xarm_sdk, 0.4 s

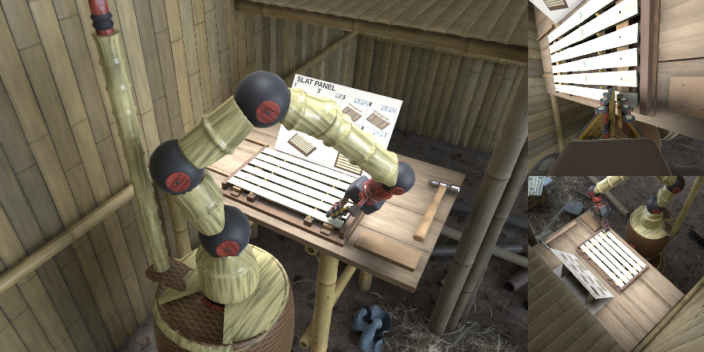R 370 -148 861, 13 59 -80, 1 -81 -59, 3. Base. Camera -522 -485 1713, 66 44 -61, 54 -84 -2
arm.set_servo_cartesian([369.6, -147.8, 860.9, -143.4, -6.2, -4.1])
arm.set_gripper_position(19)
base.move(0.0, 0.0, 0.0)

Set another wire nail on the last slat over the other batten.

arm.set_servo_cartesian([369.3, -145.9, 859.2, -143.2, -6.1, -4.2])
arm.set_gripper_position(65)
base.move(-0.1, 0.0, 0.0)
